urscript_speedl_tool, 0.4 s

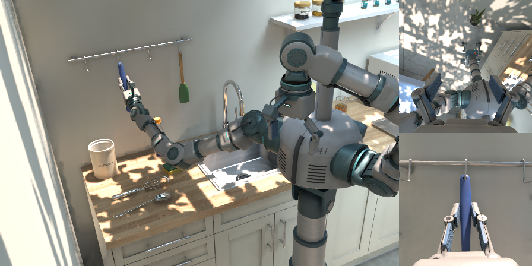R -396 676 1817, -38 -45 81, 91 -6 40, 24. L 182 479 807, 0 100 0, -69 0 72, 96. Base. Camera 1120, -3 47 88, 100 6 0

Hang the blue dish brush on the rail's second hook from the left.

speedl(in_tool([-0.028, -0.009, 0.034, -0.09, 0.47, 0.06]), a=5) # right
rq_move(254) # right
speedl(in_tool([0.000, 0.000, 0.000, 0.00, 0.00, 0.00]), a=5) # left
rq_move(0) # left
set_base([0.000, 0.000, 0.000])
